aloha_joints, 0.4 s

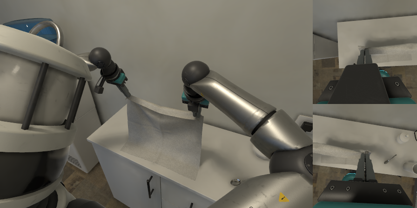R joints 112 42 -90 102 -94 86 58, 487 -127 296, 45 3 -89, 6 -100 0, 2. L joints 113 51 -92 103 -94 86 -126, 488 196 297, 46 2 -89, 3 -100 -1, 2. Torso joints 214. Camera 18 -227 676, 70 41 -58, 48 -88 -4
[1.978, 0.888, -1.610, 1.806, -1.647, 1.508, -2.202, 0.03, 1.951, 0.731, -1.576, 1.789, -1.634, 1.502, 1.008, 0.02, 0.214]

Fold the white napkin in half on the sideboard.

[1.795, 0.767, -1.664, 1.551, -1.762, 1.316, -2.311, 0.07, 1.776, 0.626, -1.636, 1.540, -1.764, 1.326, 0.902, 0.00, 0.214]
